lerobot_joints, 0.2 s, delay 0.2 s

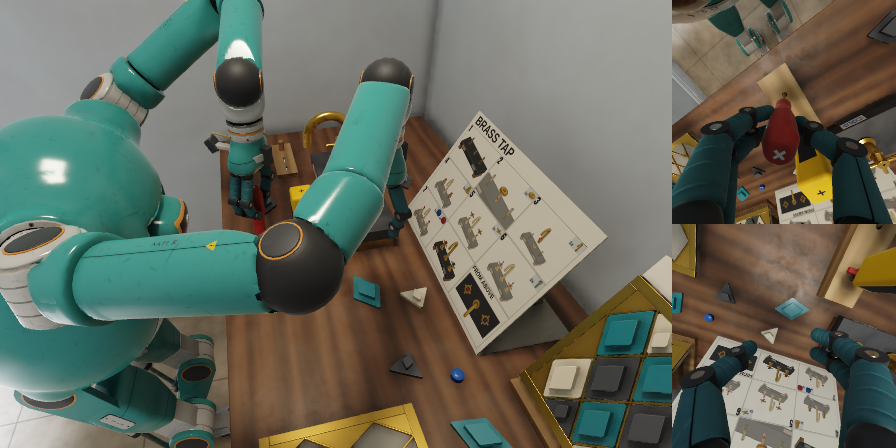R joints 116 55 -67 88 103 -102 -51, 525 -121 222, 0 0 -100, -38 93 0, 59, tips 0 -39 146, 12 37 146, -12 37 146. L joints 142 45 -88 117 -58 75 151, 322 -15 203, -3 -2 -100, 58 81 -3, 17, tips 0 18 145, 12 -18 146, -12 -16 146. Torso joints 421. Base. Camera 342 -656 692, 15 74 -65, 98 -21 -2
{"right_j1.pos": 116.3, "right_j2.pos": 54.6, "right_j3.pos": -67.4, "right_j4.pos": 87.9, "right_j5.pos": 102.6, "right_j6.pos": -102.1, "right_j7.pos": -50.9, "right_grip.pos": 47, "right_thumb_x.pos": 0.0, "right_thumb_y.pos": -38.9, "right_thumb_z.pos": 145.7, "right_index_x.pos": 11.5, "right_index_y.pos": 37.1, "right_index_z.pos": 146.3, "right_middle_x.pos": -11.5, "right_middle_y.pos": 36.9, "right_middle_z.pos": 146.1, "left_j1.pos": 142.1, "left_j2.pos": 45.2, "left_j3.pos": -88.3, "left_j4.pos": 117.3, "left_j5.pos": -58.1, "left_j6.pos": 74.6, "left_j7.pos": 150.6, "left_grip.pos": 14, "left_thumb_x.pos": 0.0, "left_thumb_y.pos": 17.6, "left_thumb_z.pos": 144.8, "left_index_x.pos": 11.5, "left_index_y.pos": -18.0, "left_index_z.pos": 146.3, "left_middle_x.pos": -11.5, "left_middle_y.pos": -15.7, "left_middle_z.pos": 145.6, "t1.pos": 421.1, "forward.pos": 0.0, "left.pos": 0.0, "turn_left.pos": 0.0}

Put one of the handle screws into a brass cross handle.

{"right_j1.pos": 116.3, "right_j2.pos": 54.6, "right_j3.pos": -67.4, "right_j4.pos": 87.9, "right_j5.pos": 102.6, "right_j6.pos": -102.1, "right_j7.pos": -50.9, "right_grip.pos": 47, "right_thumb_x.pos": 0.0, "right_thumb_y.pos": -38.9, "right_thumb_z.pos": 145.7, "right_index_x.pos": 11.5, "right_index_y.pos": 36.8, "right_index_z.pos": 146.4, "right_middle_x.pos": -11.5, "right_middle_y.pos": 36.8, "right_middle_z.pos": 146.2, "left_j1.pos": 141.4, "left_j2.pos": 44.8, "left_j3.pos": -89.0, "left_j4.pos": 117.9, "left_j5.pos": -59.3, "left_j6.pos": 73.5, "left_j7.pos": 151.2, "left_grip.pos": 2, "left_thumb_x.pos": 0.0, "left_thumb_y.pos": -6.7, "left_thumb_z.pos": 133.7, "left_index_x.pos": 11.5, "left_index_y.pos": 5.9, "left_index_z.pos": 135.3, "left_middle_x.pos": -11.5, "left_middle_y.pos": 2.1, "left_middle_z.pos": 138.1, "t1.pos": 421.1, "forward.pos": 0.0, "left.pos": -0.1, "turn_left.pos": 0.0}
